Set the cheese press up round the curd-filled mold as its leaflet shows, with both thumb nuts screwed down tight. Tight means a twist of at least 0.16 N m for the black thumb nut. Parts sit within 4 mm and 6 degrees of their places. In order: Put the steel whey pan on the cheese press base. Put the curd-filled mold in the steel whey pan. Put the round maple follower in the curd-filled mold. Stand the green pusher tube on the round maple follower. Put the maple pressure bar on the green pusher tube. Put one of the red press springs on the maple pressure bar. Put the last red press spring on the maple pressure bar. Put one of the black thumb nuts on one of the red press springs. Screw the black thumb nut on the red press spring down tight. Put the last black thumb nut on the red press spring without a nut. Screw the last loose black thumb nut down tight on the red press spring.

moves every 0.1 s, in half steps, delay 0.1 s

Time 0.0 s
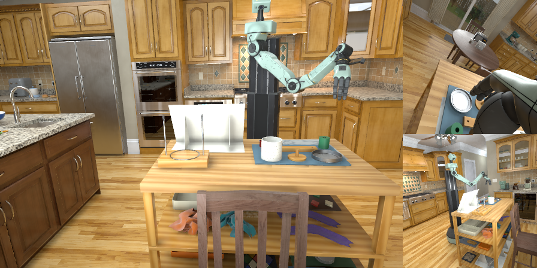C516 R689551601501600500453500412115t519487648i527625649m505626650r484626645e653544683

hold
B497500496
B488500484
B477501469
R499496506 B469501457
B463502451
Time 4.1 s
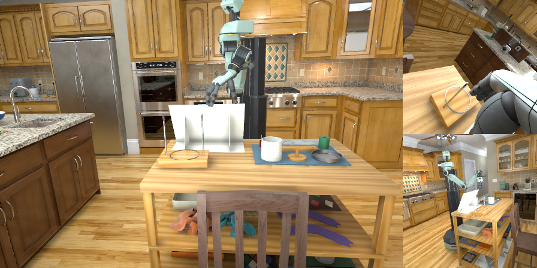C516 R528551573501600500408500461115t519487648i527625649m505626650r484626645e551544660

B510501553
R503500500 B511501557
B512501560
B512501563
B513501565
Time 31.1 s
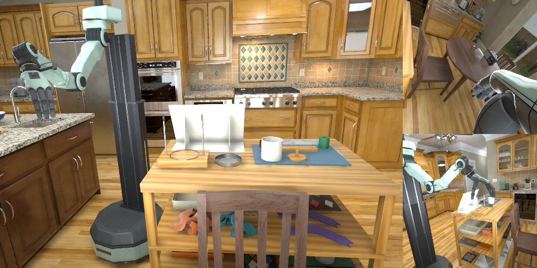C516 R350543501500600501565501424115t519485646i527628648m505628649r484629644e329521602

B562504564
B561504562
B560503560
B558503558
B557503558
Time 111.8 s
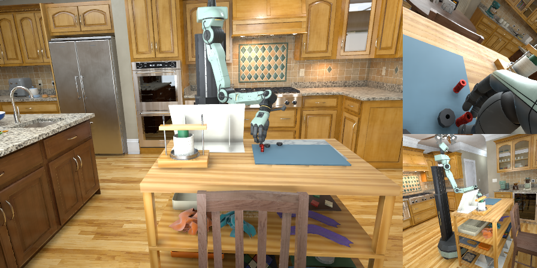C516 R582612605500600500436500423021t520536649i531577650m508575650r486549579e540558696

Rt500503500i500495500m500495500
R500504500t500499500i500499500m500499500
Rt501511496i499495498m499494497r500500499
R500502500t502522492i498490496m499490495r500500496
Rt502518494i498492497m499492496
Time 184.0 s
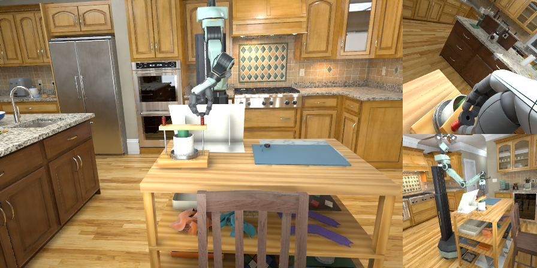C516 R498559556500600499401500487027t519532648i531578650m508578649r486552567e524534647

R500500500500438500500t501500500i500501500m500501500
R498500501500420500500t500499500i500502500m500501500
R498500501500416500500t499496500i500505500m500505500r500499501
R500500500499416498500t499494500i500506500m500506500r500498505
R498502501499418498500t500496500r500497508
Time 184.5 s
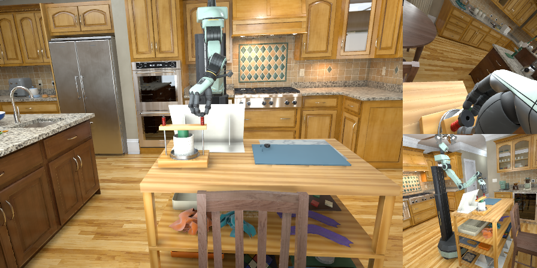C516 R499559557500600500426500432034t520529649i531583650m508582650r486551568e520542656

R498502501499418498500t500498500i500502500r500497508
R498500501499418498500r500499506
R498500501499420498500r500500504
R500500500499422498500r500500503
R500500500500422497500
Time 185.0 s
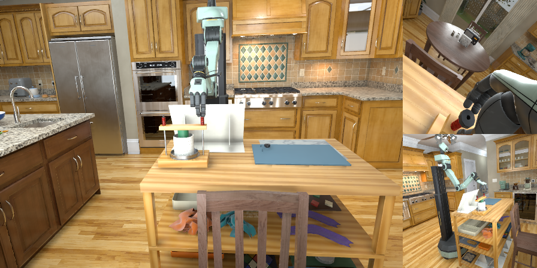C516 R500559558500600500494500400040t520526649i531586650m508585650r486549578e511545661

R497500500500420497500
R497500500500418497500
R499500498500418497500t500502500i500498500m500499500
R499498498500418497500t500505500i500495500m500495500
R499498498500416497500i500495500
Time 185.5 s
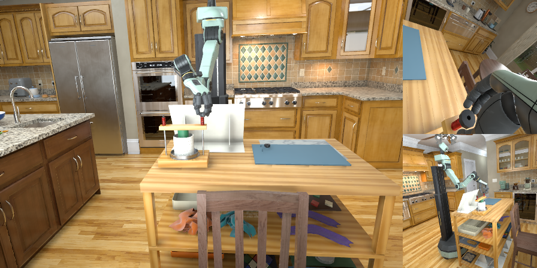C516 R499559558499600501565501424039t520527649i531585650m508585650r486548579e500537654

R500498500502420499500t500504500i500495500m500495500
R500498500500426500500t500504500i500495500m500495500
R501498502499446498500i500499500m500500501
Rt500501500i500499500m500499500
R500498503502496499500t500510497i499494498m500495498r500500499
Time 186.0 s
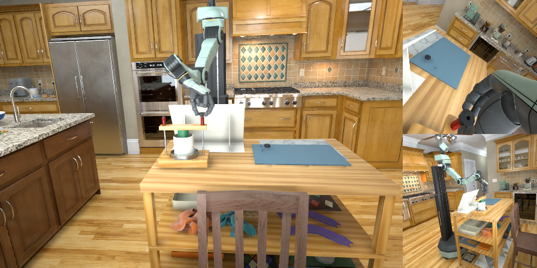C516 R499559559500600500597500477028t520532649i531580650m508580650r486548579e494521640

Rt501519495i498489497m499490496r500500496
hold
Rm500490496r500500496
R500498500500520500500t501514496i499492498m500492497r500500497
R500498500500548500500t501513496i499493498r500500497
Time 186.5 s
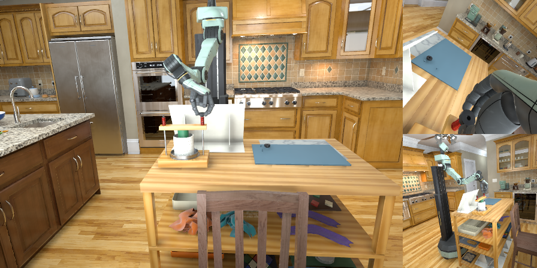C516 R499559559500600501597500475025t519534648i531578650m508579650r487548575e494520639

R500498500500568500500m500493497r500501497
R500498500500580500500t502514496m500492497r500501497
R500498500498584501500t502517496i499491498m500491497r500501497
R500498500498582501500t502519495m500490496r500501497
R502500499500580500500i498491497
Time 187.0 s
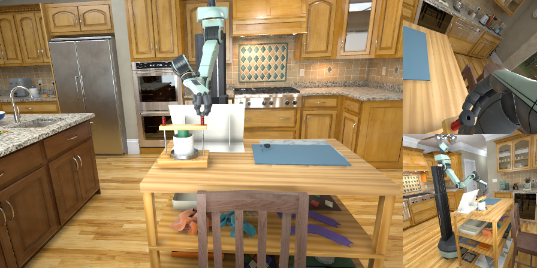C516 R499559558500600501559500419025t519534648i531578650m508578650r486549570e499536652

R502500499500580500500t502517495m500491496r500501498
R502498499498578501500t502516496i498493498m499492497r500502499
R502498499500578503500t502515496
R502498499501578502500t503516496
R499498498501580502500m500492497
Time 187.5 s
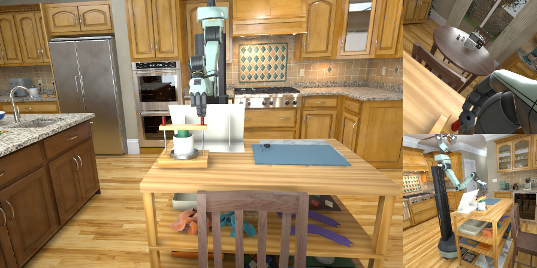C516 R500559557501600500487500401025t519534648i531578650m507578649r486552568e509545661

R499498498501580502500
R500498500501580502500
R502498499501580502500
R500498497501582502500t501515496m500493498
R500498497501584502500t501513496i499494498m500494498
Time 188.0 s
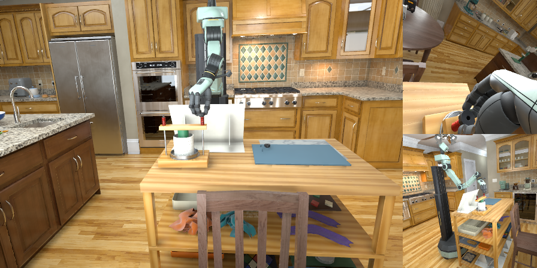C516 R499559556502600499421501438025t520534648i531577650m507578649r486552568e519543657

R500498497501580502500t501506498i500497499m500497499
R499498498503572500500t501500500i500501500m500500499
R500498500503528500500m500501500
R500498500503470500500t502500500i500502500m500501500
R500500503503434500500t501500500i500502500m500501500
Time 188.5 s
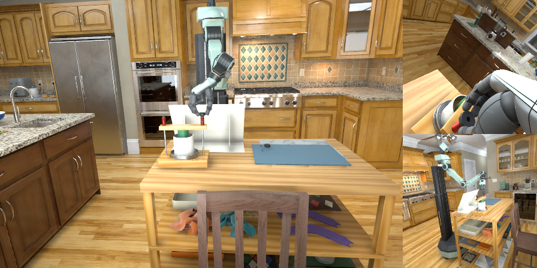C516 R498559556501600499402500483028t519532648i531578650m507579649r486552568e524533646

R499502506501420502500t501499500i500503500m500502500
R498502504500416500500t499495500i500506500m500506500r500499502
R498502501502416499500t499495500r500498506
R500502500502418499500t499497500i500504500r500497508
R501502502499420498500m501501500r500498508
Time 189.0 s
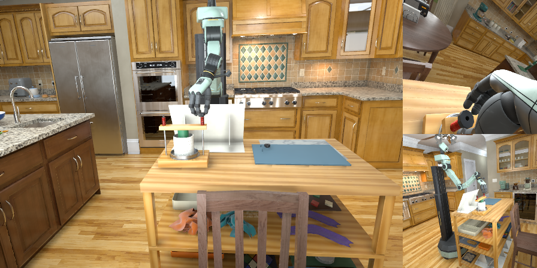C516 R499559557500600501440500420039t520527649i531584650m507585650r487550572e518543658

R500502503499420498500r500499506
R500502503500420497500
R498500501500420497500
R497502500500420497500r500500501
R499504498500418497500
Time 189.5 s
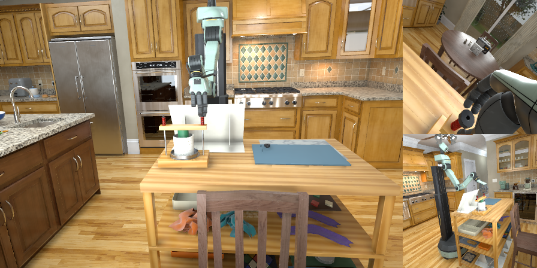C516 R500559558499600500512500401040t519527649i531586650m508585650r487549579e508544661

R499502498502418499500
R500500500502418499500t500502500i500499500m500498500
R500500500500416497500t500505500i500495500m500496500
R498500501502416496500i500496500m500496500
R500498500503420498500t500504500i500496500m500495500
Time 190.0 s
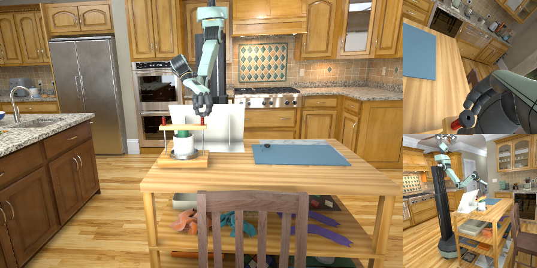C516 R499559559499600500578501438034t519530649i531583650m508582650r487549580e498534650

R500498500502430499500t500504500i500496500m500496500
R501498502502476499500t500504500i500496500m500501500
R500498503502534499500t500502500i500499500m500499500
R501498504500570500500t501515496i499494498m499492497r500500498
R501498504498582501500t503526491i498488496m499486495r500500496
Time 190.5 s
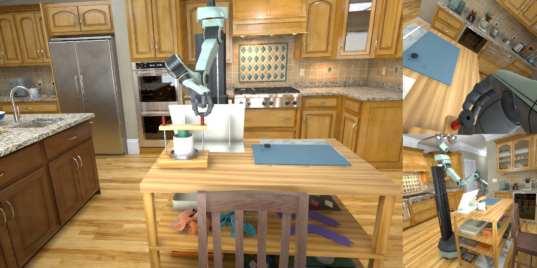C516 R499559559500600501588501453028t519533649i531580650m508581650r487549580e495525643

R501500502500584500500t503526491i498487496
R502498499499582498500t504524492i498487496m500486495r500500496
R502498499498580501500t504522493r500500497
R502498499498580501500t503522493i498488497m500488496r500500497
R502498499498578501500t502520494i498489497m500489496r500501497
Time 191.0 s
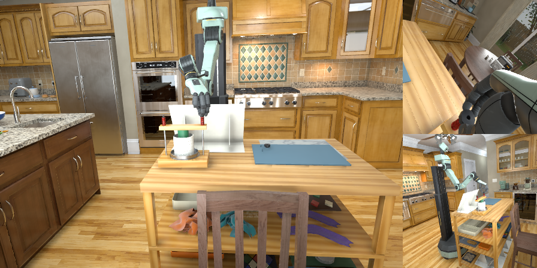C516 R499559558501600501529501404024t520536648i531578649m508578649r487549574e503541658

R500500497500578500500t502518495i498491498m500490497r500501497
R500500497501578502500t502516495m500491497r500501497
R500500497500578503500t502515496i499493498m499492497r500501497
R500500497500578503500t502514496m499493497
R499500498501580502500i499494499m500494498r500501498
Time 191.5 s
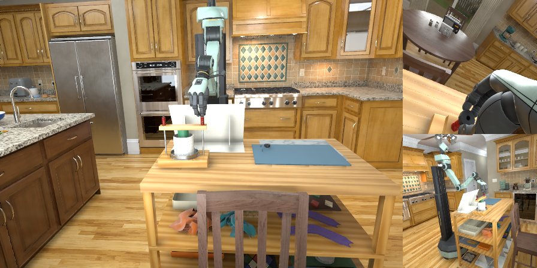C516 R499559557501600500456500410024t519535648i531578650m508578650r486550569e514545661

R499500498501582502500t502514497r500501499
R499500498501582502500t501514496
R499500498501582502500t501511497i499495498m500495498
R499500498503580500500t501505499i500498499m500498499
R499500498503572500500t501500500i500501500m500501500
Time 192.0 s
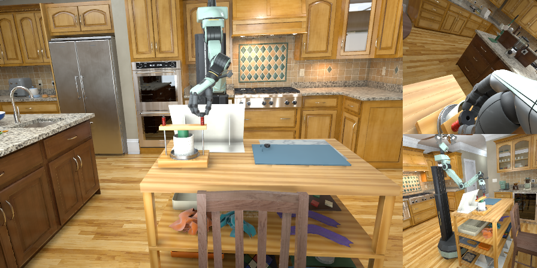C516 R499559556501600498406501467025t519534648i531578650m508578650r486551568e522539652

R497500500504524502500
R497500500504464502500t501500500i500502500m500501500
R498500501500430500500t501500500i500502500m500501500
R500500503500420500500t500499500i500503500m500503500
R498502504500416500500t499495499i500506500m500506500r500499503
